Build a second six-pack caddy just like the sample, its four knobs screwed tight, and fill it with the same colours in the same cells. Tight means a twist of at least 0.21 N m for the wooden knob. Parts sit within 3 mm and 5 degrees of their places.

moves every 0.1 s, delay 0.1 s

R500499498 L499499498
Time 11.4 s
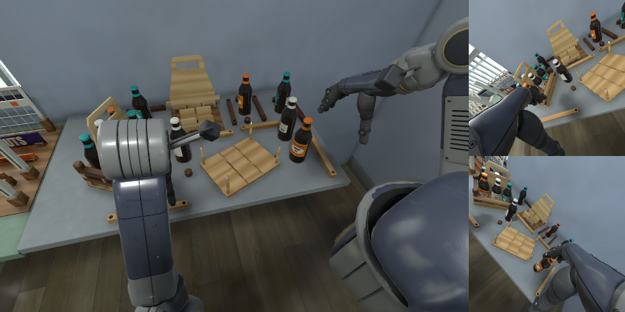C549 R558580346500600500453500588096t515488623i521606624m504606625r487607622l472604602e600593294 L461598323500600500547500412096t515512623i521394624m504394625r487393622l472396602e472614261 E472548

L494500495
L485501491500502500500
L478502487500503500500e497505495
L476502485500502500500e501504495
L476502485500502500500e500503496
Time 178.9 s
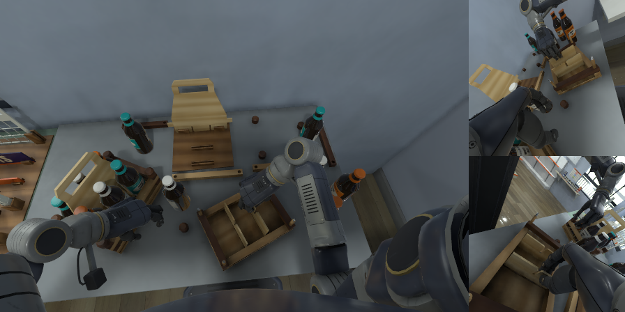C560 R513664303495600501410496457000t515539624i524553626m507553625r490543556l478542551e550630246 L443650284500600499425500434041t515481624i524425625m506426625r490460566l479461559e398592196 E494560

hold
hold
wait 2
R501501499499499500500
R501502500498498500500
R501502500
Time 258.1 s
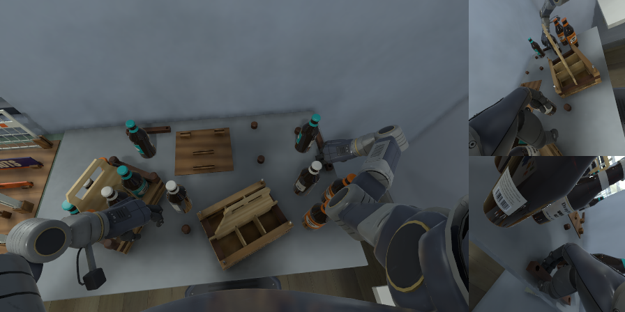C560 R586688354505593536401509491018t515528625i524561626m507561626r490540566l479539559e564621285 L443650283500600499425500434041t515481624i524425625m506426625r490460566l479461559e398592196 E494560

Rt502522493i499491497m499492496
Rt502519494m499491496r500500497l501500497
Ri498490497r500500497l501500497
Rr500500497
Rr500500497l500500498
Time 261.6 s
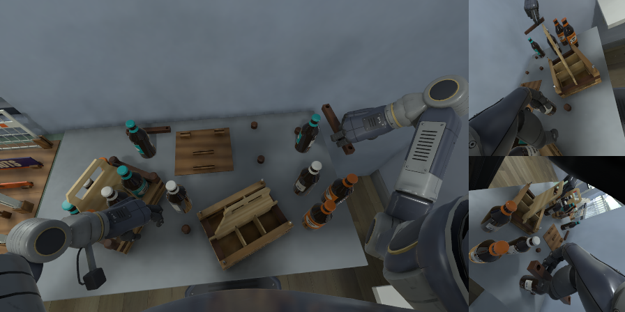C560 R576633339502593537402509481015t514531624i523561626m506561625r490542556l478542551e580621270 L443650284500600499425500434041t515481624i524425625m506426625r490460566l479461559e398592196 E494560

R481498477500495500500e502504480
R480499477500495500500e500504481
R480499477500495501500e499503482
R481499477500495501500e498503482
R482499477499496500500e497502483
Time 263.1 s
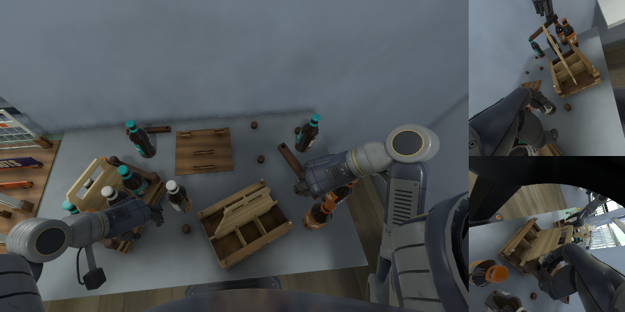C560 R547634307491593535409507459015t514531624i524560625m506561625r490543556l478542551e573626242 L443650284500600499425500434041t515481624i524425625m506426625r490460566l479461559e398592196 E494560

R497499501503497499500e540482491
R496498500503497499500e572461488
R495501492500499501500e581443488
R494503485497500502500e563444489
R491504482497499502500e534462492
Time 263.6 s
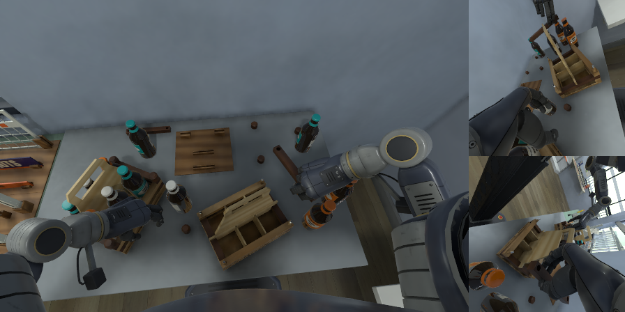C560 R544635304491593535411508456015t515531624i524560625m506561625r490543556l478542551e604606237 L443650284500600499425500434041t515481624i524425625m506426625r490460566l479461559e397592196 E494560

R488505484499497502500e517478494
R489509489e512485497
R493513493e510486499
R496516495e509486500
R498518496e509487502
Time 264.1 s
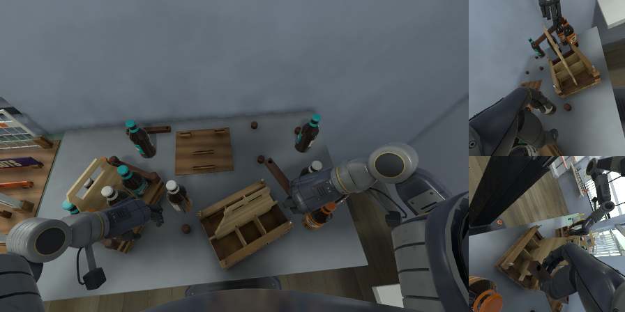C560 R539641299489593534412506453015t515531624i524560625m506561625r490543556l478542551e611596236 L443650284500600499425500434041t515481624i524425625m506426625r490460566l479461559e398592196 E494560

R499519498e509488505
R499519499501499500500e508489507
R498519498e507489508
R498518497e507489509
R498517498e507490511
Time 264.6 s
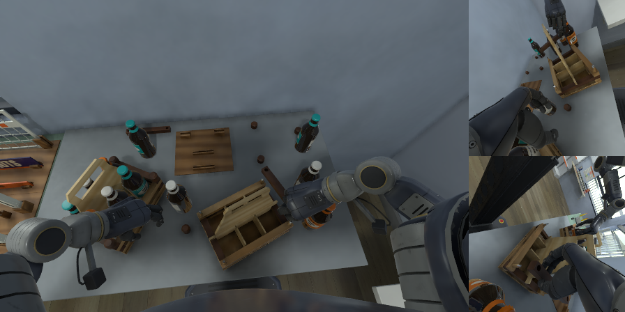C560 R538651298488593534412507453015t515531624i524560625m506561625r490543556l478542551e615591239 L443650284500600499425500434041t515481624i524425625m506426625r490460566l479461559e398592196 E494560

R498517499e506491513
R499517499e505492514
R500513499e504494511
Re502497505
hold
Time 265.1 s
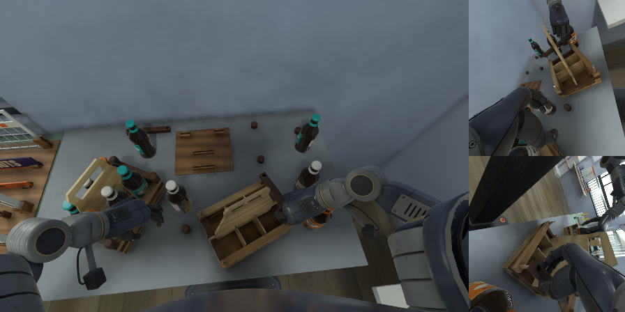C560 R537659298488593534412507453015t515531624i524560625m506561625r490543556l478542551e618586246 L443650284500600499425500434041t515481624i524425625m506426625r490460566l479461559e398592196 E494560

hold
hold
R499502499501501501500e500498499
R498504498502502502500e501497497
R498504498503502503500e502496497
R498503498503501503500e502496497
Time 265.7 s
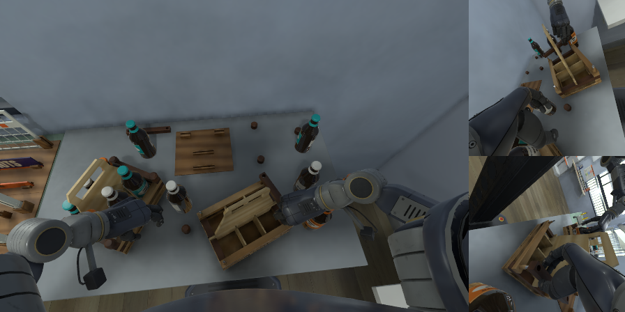C560 R537660298488593536411506454015t515531624i524560625m506561625r490543556l478542551e618586246 L443650284500600499425500434041t515481624i524425625m506426625r490460566l479461559e398592196 E494560

Re501497498
R500500499
hold
hold
R500500499501500500500
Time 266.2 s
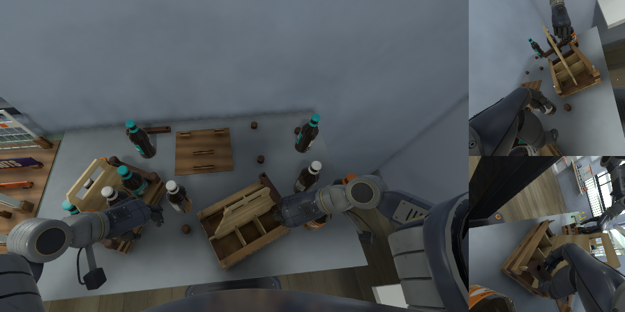C560 R537661297486591538411505455015t515531624i524560625m506561625r490543556l478542551e619585245 L443650284500600499425500434041t515481624i524425625m506426625r490460566l479461559e398592196 E494560

R500501499e502496504
R500501500e504493509
R501502500e503493509
R501503500e502496505
R500503499e501499503
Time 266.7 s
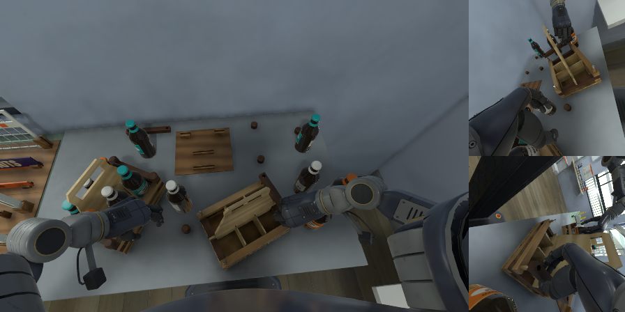C560 R537662297486591539411505455015t515531624i524560625m506561625r490543556l478542551e620582247 L443650284500600499425500434041t515481624i524425625m506426625r490460566l479461559e398592196 E494560

R500502499
R500502499
R500503499
R500503499
R500503499
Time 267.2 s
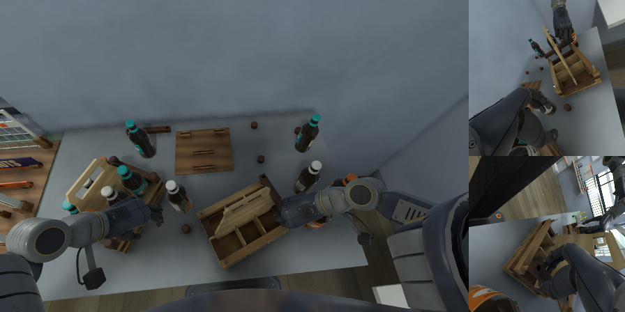C560 R537663297486591539411505455015t515531624i524560625m506561625r490543556l478542551e620582248 L443649284500600499425500434041t515481624i524425625m506426625r490460566l479461559e398592196 E494560

R499504499
R500505499
R500505500
R500505500
R500505499
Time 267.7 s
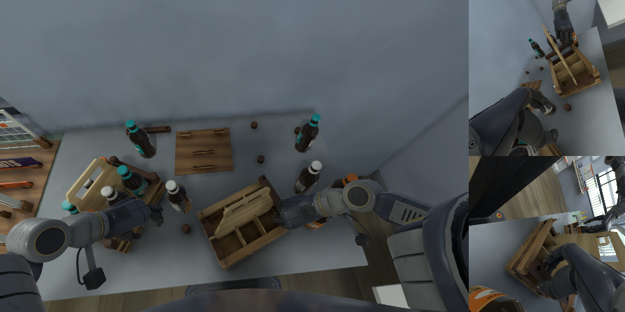C560 R537666298486591539411505455015t515531624i524560625m506561625r490543556l478542551e619584249 L443650284500600499425500434041t515481624i524425625m506426625r490460566l479461559e398592196 E494560

R500505499
R500506499
R500506499
R500505499
R500505499
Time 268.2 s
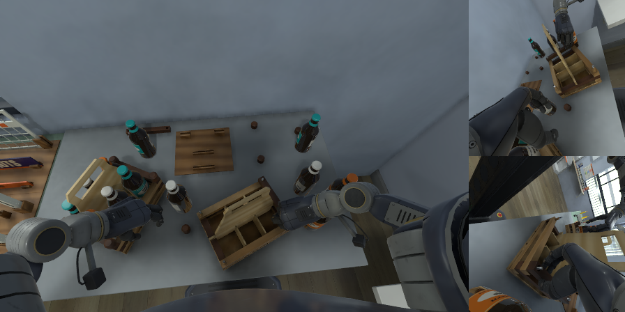C560 R537669297486591539411505455015t514531624i524560625m506561625r490543556l478542551e618586249 L443650284500600499425500434041t515481624i524425625m506426625r490460566l479461559e398592196 E494560

R500506499
R500505499t503519494i498490497
R500499499
hold
hold
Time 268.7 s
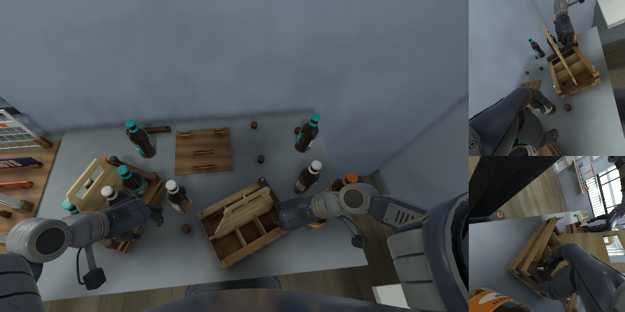C560 R537670297486591539411505455015t514530624i524560625m506560625r490543556l478542551e618586249 L443650284500600499425500434041t515481624i524425625m506426625r490460566l479461559e398592196 E494560

hold
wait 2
R500500500t502510497i499495498m500496498
Rt499500500i500499500m500499500
Rt500499500i500502500m500502500
Rt500498500i500503500m500503500
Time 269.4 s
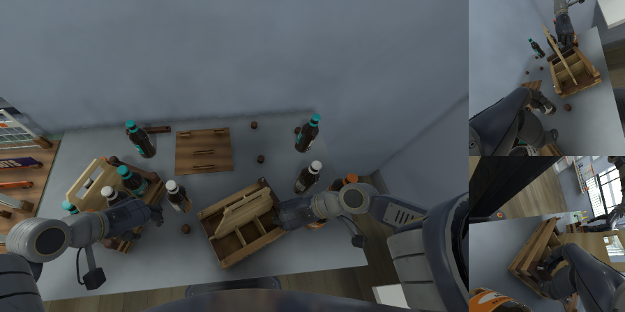C560 R537670297485591539411505455018t514528625i524561625m506561625r490543556l478542551e618586249 L443650284500600499425500434041t515481624i524425625m506426625r490460566l479461559e398592196 E494560

Rt500497500i500504500m500504500
Rt500494500i500507500m500507500r500499502l500499501
Rt501496500r500499504l501497503
Rt501499500l500498505
Rr500499506
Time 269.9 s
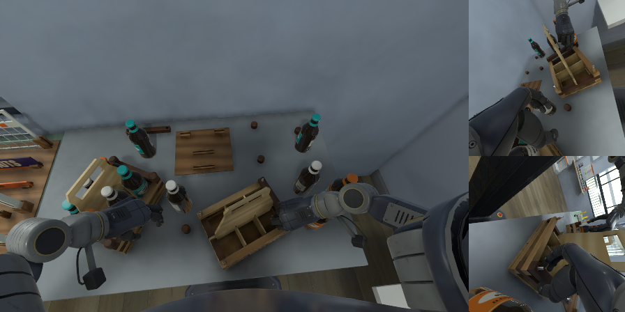C560 R537670297486591539411505455030t515523625i524568625m506568625r490542559l479539553e618586249 L443650284500600499425500434041t515481624i524425625m506426625r490460566l479461559e398592196 E494560

Ri500501500r500499505l500500502
Rr500499505l501500502
Rr500500502
Rr500500502l500500502
Rl500500502
hold
Rl500500502 Le507506497
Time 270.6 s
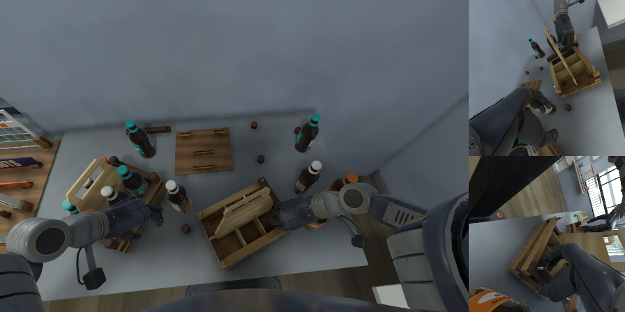C560 R537670297486591539411505455030t515524625i524569625m506569625r490540566l479539558e618586249 L443650284500600499425500434041t515481624i524425625m506426625r490460566l479461559e398592196 E494560

Le521517494
Le531524493
Le534525495
Le534523497
Le535522500
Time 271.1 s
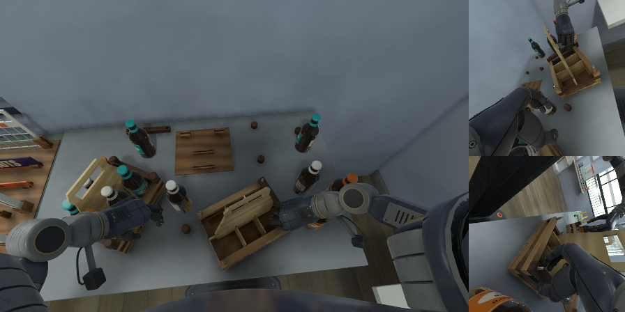C560 R536670297486591539411505455030t515524625i524569625m506569625r490540566l478539560e618586249 L443649284500600500425500434041t515481624i524425625m506426625r490460566l479461559e413603193 E494560

Le535521502
Le534520504
Le533518506
R500499500 L500499500t500503500i500496500m500496500e531515508
R500494499 L500492503501498501500t500512500i500488500m500488500e520511508
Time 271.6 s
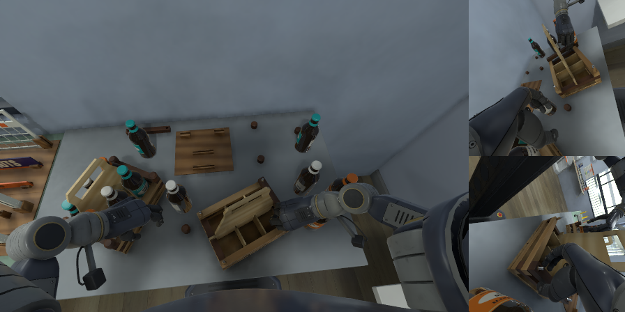C560 R536670297486591539411505455030t515524625i524569625m506569625r490540566l478539560e618586249 L443649284500600500425500434041t515482624i524425625m506426625r490460566l479461559e432613196 E494560

R500489499 L500484507502495501500t500519500i500481500m500481500
R501485499 L501481508503493501500
R501482499 L501481508503493502500
R501481499 L500480508503493502500
R501482499 L500479509503493502500
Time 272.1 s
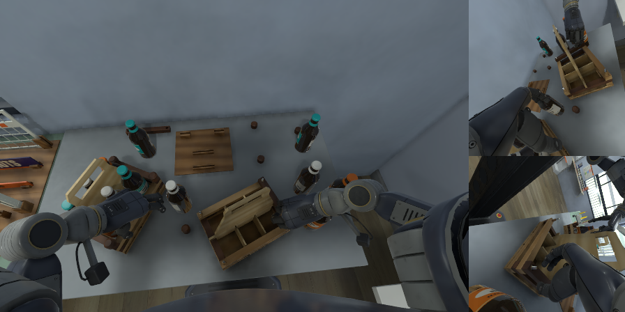C560 R537664297485591539411505455030t515524625i524569625m506569625r490540566l478539560e620583248 L443642287498600503431501428079t515500625i524406625m506407625r490460566l479461559e434616198 E494560

R501484499 L500480511504493502500
R501486499 L501482513504493501500
R500491499 L500485516503493501500
L499489518502493502500
L499494522501493503500
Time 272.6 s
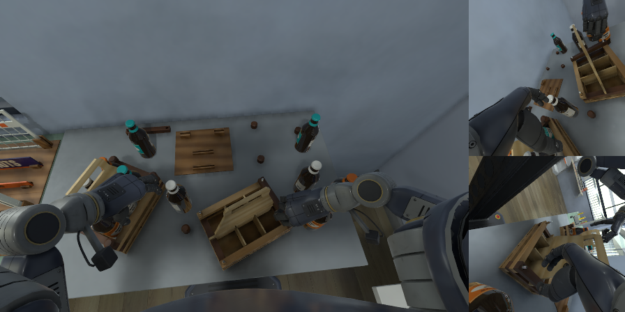C560 R538656297486591539411505455030t515524625i524569625m506569625r490540566l478539560e621578247 L444632295494599509441504419080t515501624i524406625m506406625r490460566l479461559e436621207 E494560

R499500500 L499497526501493502500
L500499528502493502500
L500500529502492503500
L501500530502492503500
L500500531502492502500
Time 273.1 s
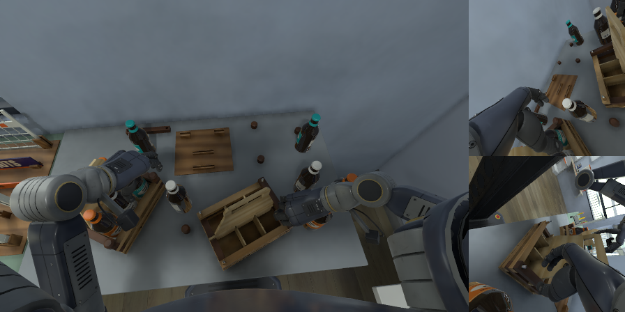C560 R537656297486591539411505455030t515524625i524569625m506569625r490540566l478539560e621578247 L443630309488599510453503412080t515501624i524406625m506406625r490460566l479461559e440628224 E494560

L500499531502491502500
L500499532502491503500
L500500533502491503500
L499500533502491503500
L499500533502491503500
